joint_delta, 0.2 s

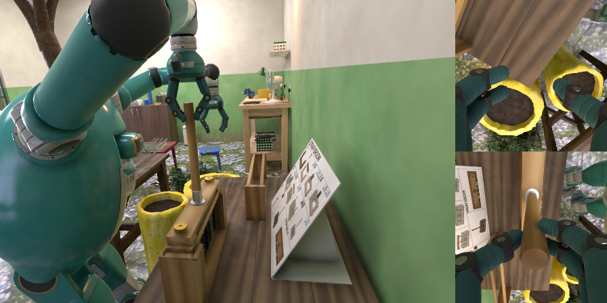R joints 126 74 -68 120 126 -100 -85, 334 -161 415, 0 0 -100, -96 28 0, 13, tips 0 -15 144, 12 15 146, -12 15 146. L joints 107 84 -80 105 -74 89 -126, 464 305 282, 0 -1 -100, -99 -16 0, 45, tips 0 32 145, 12 -30 147, -12 -31 147. Torso joints 452. Base. Camera 290 -819 504, 19 94 -28, 98 -21 -6

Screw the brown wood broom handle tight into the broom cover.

R513503483502503508640487t500523488i500482492m500481492 L500500500500500499499501t500500500i500499500m500500500 B500500500
